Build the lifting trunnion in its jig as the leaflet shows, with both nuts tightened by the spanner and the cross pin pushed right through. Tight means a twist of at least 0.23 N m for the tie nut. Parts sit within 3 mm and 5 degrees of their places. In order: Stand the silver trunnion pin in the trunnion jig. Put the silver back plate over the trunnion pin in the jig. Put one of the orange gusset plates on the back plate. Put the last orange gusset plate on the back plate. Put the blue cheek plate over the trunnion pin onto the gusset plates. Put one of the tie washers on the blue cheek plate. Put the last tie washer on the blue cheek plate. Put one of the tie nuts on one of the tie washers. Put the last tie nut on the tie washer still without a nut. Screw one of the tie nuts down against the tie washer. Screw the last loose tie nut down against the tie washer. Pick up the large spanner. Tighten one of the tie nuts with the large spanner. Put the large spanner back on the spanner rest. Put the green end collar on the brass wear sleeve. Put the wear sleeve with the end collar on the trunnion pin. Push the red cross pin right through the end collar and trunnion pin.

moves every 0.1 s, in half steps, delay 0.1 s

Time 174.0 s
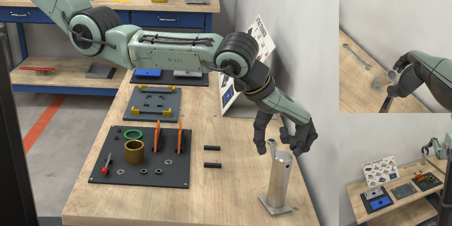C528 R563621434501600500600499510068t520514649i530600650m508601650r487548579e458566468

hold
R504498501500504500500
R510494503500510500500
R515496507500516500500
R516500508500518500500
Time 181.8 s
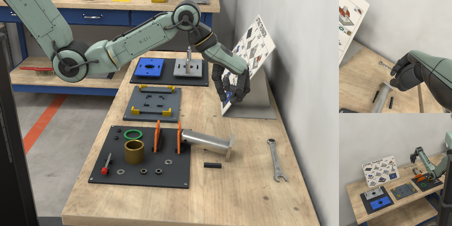C528 R542621500502600497599497486016t519539649i531573650m508574650r487548580e432599506

R476512501492468501500t500489500i500511500m500511500
R476514501492466501500t500489500i500511500m500511500
R476516501490466500500t500489500i500511500m500511500
R476516501491466498500t500489500i500511500m500510500
R474518500491466498500t500490500i500510500m500510500
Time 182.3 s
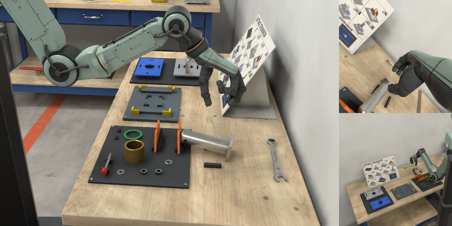C528 R536625500505599489598497518051t519521649i531592650m508592650r487548580e425603505

R476516498491466498500
R476516498493466496500
R474516500493466496500
R472516500491466495500
R472516500491466495500
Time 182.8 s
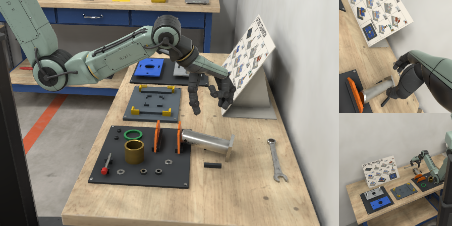C528 R529629499514598483587496550067t519513649i531600650m508600650r487548580e418605504

R473516498493466496500
R473518498493466496500
R474516497494466495500
R473516498494466495500
R471518497492468494500
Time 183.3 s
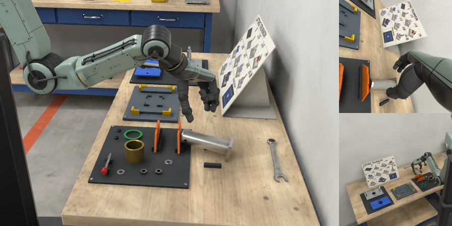C528 R522633499525595482565497576067t519513649i531600650m508600650r487548580e413607502

R472518500494466492500
R473516498495466493500
R474516497495468493500
R475518495495468493500
R477520497497470495500
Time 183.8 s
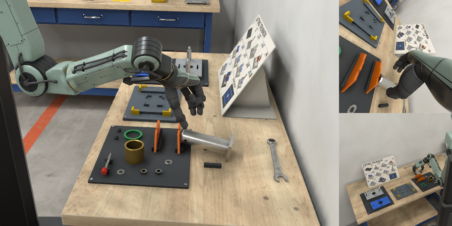C528 R515638499537592487537498593067t519513649i531600650m508600650r487548580e408608502

R484516497498478496500
R491512498497488497500
hold
R500502500500498500500
hold
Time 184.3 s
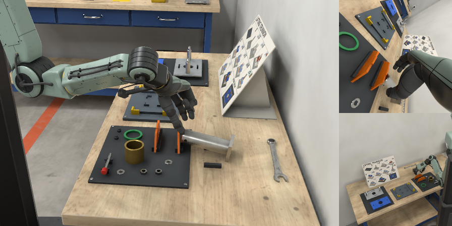C528 R512641498542590490524500597067t519513649i531600650m508600650r487548580e407609501

hold
R507514498502502501500
R514530499
R520538498
R520540498499500502500
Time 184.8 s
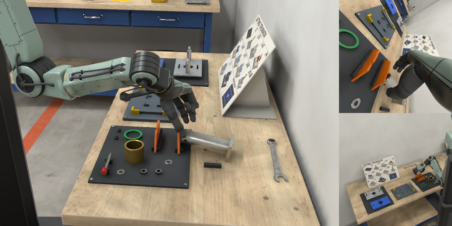C528 R514646498541591491524499597067t519513649i531600650m508600650r487548580e409608501

R515536497
R512528494
R505516497
hold
hold
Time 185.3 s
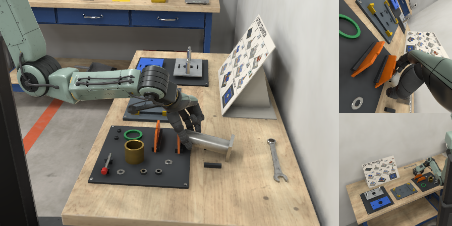C528 R518653497541591491524499597067t519513649i531600650m508600650r487548580e411608500

Rt500504500i500498500m500498500
Rt500507500i500495500m500495500
Ri500495500m500495500
Rt500504500i500495500m500495500
Rt500503500i500495500m500495500
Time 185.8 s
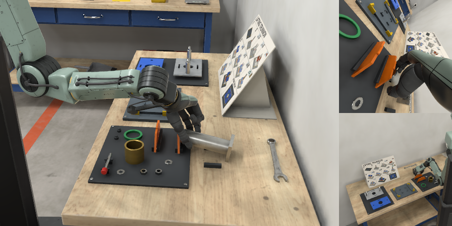C528 R518653497541591490524499597057t519519649i531595650m508595650r487548580e410608500

Rt500503500i500495500m500495500
Rt500504500i500495500m500495500
Rt500504500i500495500m500495500
Rt500504500i500495500m500495500
Rt500504500i500495500m500495500
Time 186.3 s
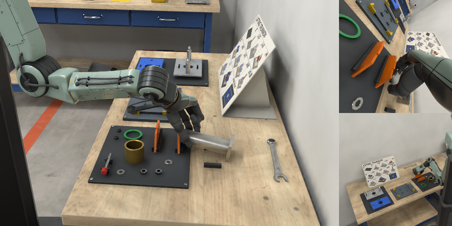C528 R518653497541591490524499597043t519525649i531587650m508587650r487548580e410608500

Rt500504500i500499500m500499500
Rt500504499i500498499m500498499
Rt501513498i499494499m500494498r500501497
Rt502521495i499489498m499489497r500500496
Rt502522494m499489496
Rt502523494i499487497m499487496r500500497
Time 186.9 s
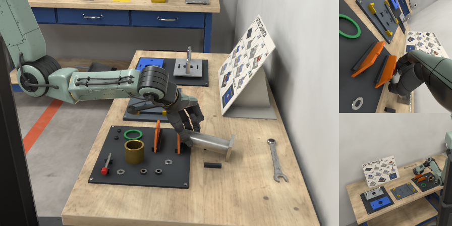C528 R518653497541591491524499597038t519528648i531584650m508585650r487548576e410608500

Rr500500497
Rr500500497
Rr500501497
Rr500501497
hold
R501498498r500501497
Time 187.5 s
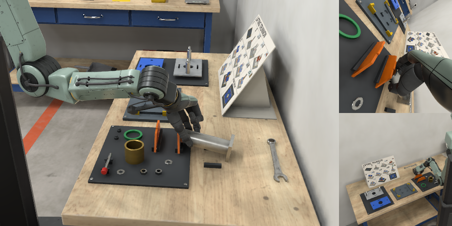C528 R518653497541591491524499597038t519528649i531584650m508584650r487549570e411608500

R505488497502500504500
R511476493502500507500
R519464492504500508500r500502499
R523458493504502511500
R526454493504502511500
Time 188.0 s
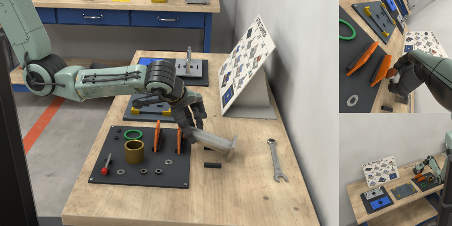C528 R521647496534594493524499597037t520527649i531584650m508584650r487552568e418605498

R528456492502500510500
R530462491501500511500
R532468492503500513500t501523494m500490497
R535472492504500511500
R535476492502500510500
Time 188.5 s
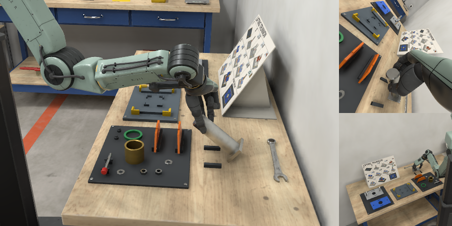C528 R529638494524597496524499597036t520528649i531584650m508582650r487552568e433598493

R530480491501500508500
R522484495501500506500
R513490497
R503496500500500500500
hold
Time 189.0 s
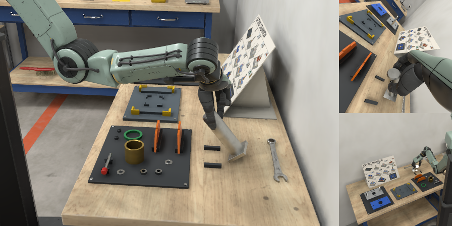C528 R534635493519598497524499597036t520528649i531584650m508582650r487552568e440593491

hold
R511494496502500501500
R523490493
R533488491500500503500
R538490492501500506500
R539494493501500506500
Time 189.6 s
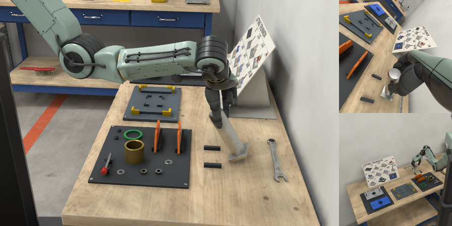C528 R540633491516599498524498597036t520528648i531584650m508582650r487552568e448586489

R539496493502500504500
R539498493500502503500
R540500492500502503500
R538502492502500504500
R536504493502500504500
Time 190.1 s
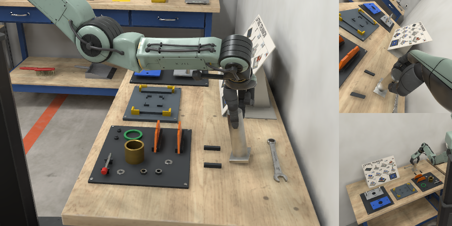C528 R551632488511599499525498597035t519528648i531583650m507581650r487552568e460573485

R531504494500500503500
R524504496
R511502499500500500500
hold
hold
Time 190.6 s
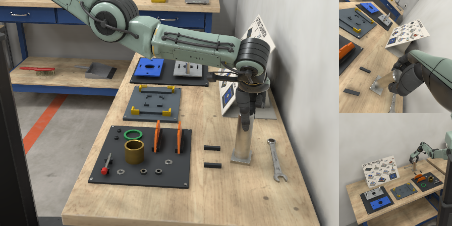C528 R556633487509600500525498597035t519528648i532583650m507581650r487552568e467562483

Rt502527493i497486497m501490497
Rt503531491i497484496m500488496
Rt503532490i497483496m500488495
R500498503
R497490503
R493480502
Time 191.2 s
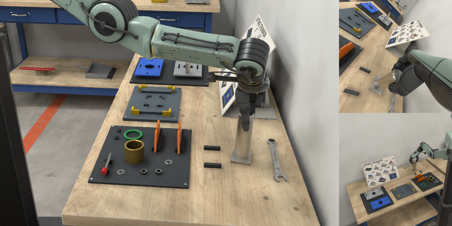C528 R556633487509600500525498597035t519528648i531583650m508581650r487552568e466563483

R492470501
R490464500
R487466500
R487470500
R493478499
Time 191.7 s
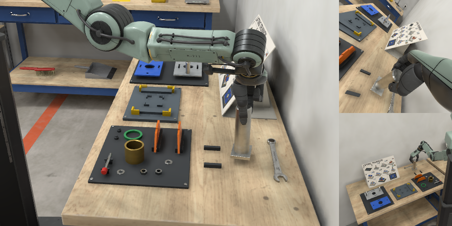C528 R553627488509600499525498597035t519529648i531584650m508582650r487552568e463569484

hold
hold
hold
hold
hold
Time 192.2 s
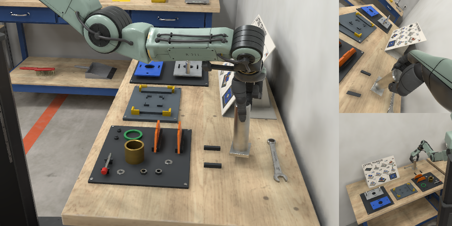C528 R553626487509600499525498597035t519529648i531584650m508582650r487552568e463569484

R497490500
hold
hold
hold
R488488511500498500500t504531490i497482494m500487495
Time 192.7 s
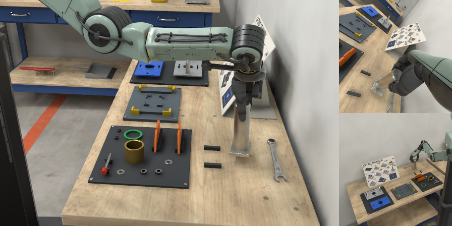C528 R553626487509600499525498597035t519529648i531584650m508582650r487552568e463569484

R479486526
R469484542500498500500
R461482551500496500500
R455480559502496501500
R448480564500496503500
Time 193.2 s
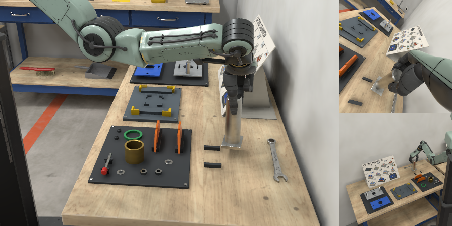C528 R545623497509600499522498597035t519529648i531584650m508582650r487552568e455580491

R447482568500494503500
R450486570
R450488570503496503500
R449488569503494503500
R450486568
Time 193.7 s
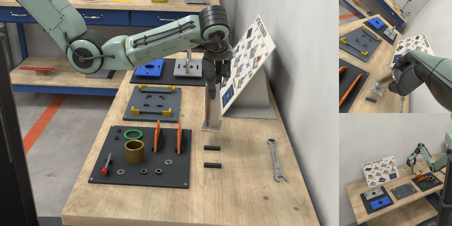C528 R531621516508600501518498598035t519529648i531584650m508582650r487552568e444591500

R450486568502496501500
R450484568500494503500
R448482566502494504500
R450482565503496503500
R451484563502496501500
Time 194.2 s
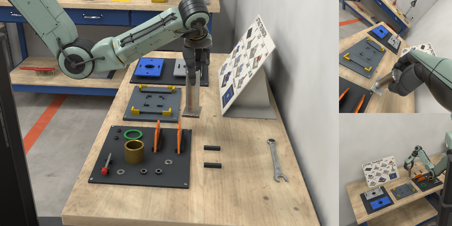C528 R517618535506600501514498599035t519529648i531584650m508582650r487552568e435598508

R448484564502496501500
R445484564502496501500
R445482564502494504500
R448480564
R450484565502496501500
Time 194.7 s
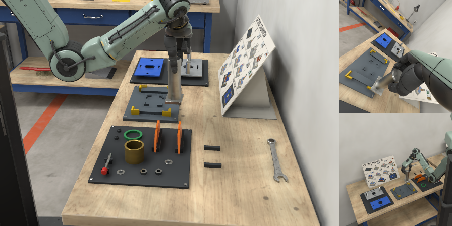C528 R503615552505600502510498600035t519529648i531584650m508582650r487552568e427602515

R450492568502494501500
R453502565
R454512556502496501500
R466526539
R477534522502498501500
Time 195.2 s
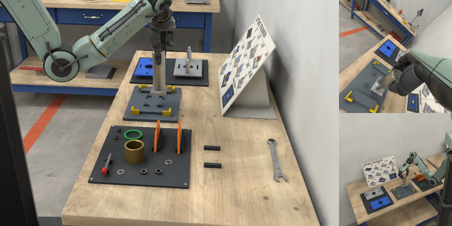C528 R490618569504600502506497600035t519529648i531584650m508582650r487552568e418605519

R488532508
R497524500
R498510499
R498498499
hold
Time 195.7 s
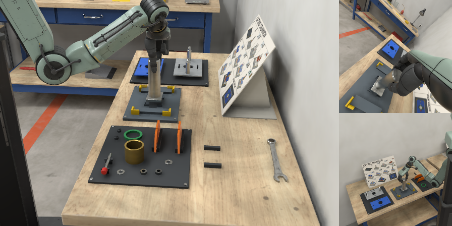C528 R488626571503600503505497600035t519529648i531584650m508582650r487552568e415606519

hold
R498494499
R499498502502498501500
R497502503
R499502502
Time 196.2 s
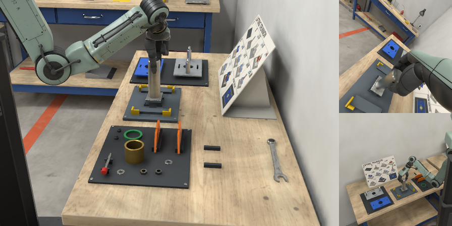C528 R488626572503600503504497600035t519529648i531584650m508582650r487552568e415606518

R498500499
R498500499
R498502499
R497504500
R497504500
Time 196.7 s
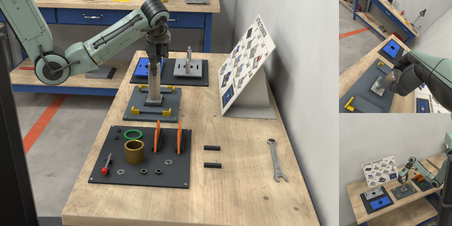C528 R488629572503600503504496600035t519529648i531584650m508582650r487552568e414607518

R498502499
R498500499
hold
hold
R500494500
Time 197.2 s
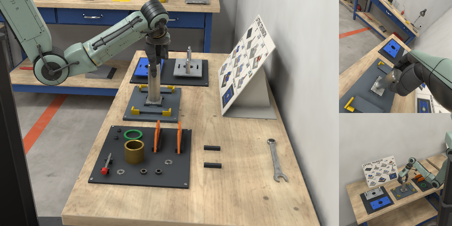C528 R488630572503600503504496600035t519529648i531584650m508582650r487552568e414607518

hold
R498494499
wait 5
R500500500t502522494i498487497m500491497
Rt500507499i499496499m500497499
R498498499t500499500i500501500m500501500
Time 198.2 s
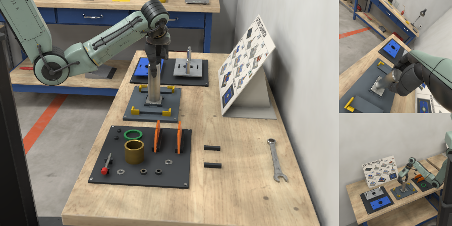C528 R488630572503600504504496600035t519529648i531584650m508582650r487552568e414607518

hold
hold
Rt500499500i500501500m500501500
Rt500497500i500503500m500503500
Rt500493500i500507500m500508500r500498504
